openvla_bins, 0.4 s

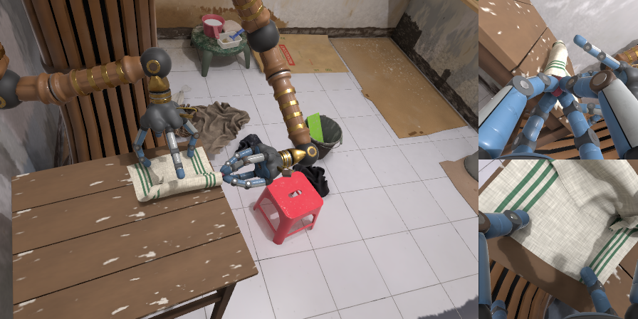R -215 -8 1005, 2 87 49, -91 21 -35, 110, tips 0 -65 179, 144 0 159, 0 65 179, -146 0 158. L -37 43 985, -91 22 -35, 21 -48 -85, 12, tips 0 15 177, 13 0 179, -1 -17 176, -10 0 180. Camera 1540, 15 -62 -77

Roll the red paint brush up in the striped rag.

128 128 128 128 128 128 146 128 128 128 128 128 128 128 128 128 128 128 128 127 126 130 100 135 117 0 128 128 128 128 128 128 128 128 128 128 128 128
